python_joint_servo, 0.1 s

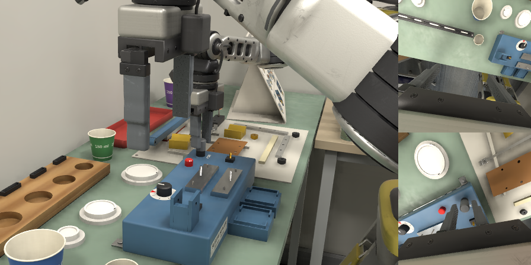R joints 73 30 -76 106 -102 99 87, 406 -89 917, -2 0 -100, -24 -97 0, 33. L joints 158 85 -127 116 -71 115 -147, 302 394 1112, 0 0 -100, 0 -100 0, 110. Torso joints 406. Base. Camera 122 837 1261, 28 -90 -32, -95 -31 4
right.servo_j([1.270, 0.532, -1.322, 1.852, -1.780, 1.732, 1.511])
right.gripper.move(0.033)
left.servo_j([2.751, 1.492, -2.209, 2.021, -1.244, 2.015, -2.565])
left.gripper.move(0.110)
torso.move(0.406)
base.move(0.000, 0.000, 0.000)

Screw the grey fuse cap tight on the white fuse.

right.servo_j([1.285, 0.531, -1.340, 1.851, -1.771, 1.723, 1.245])
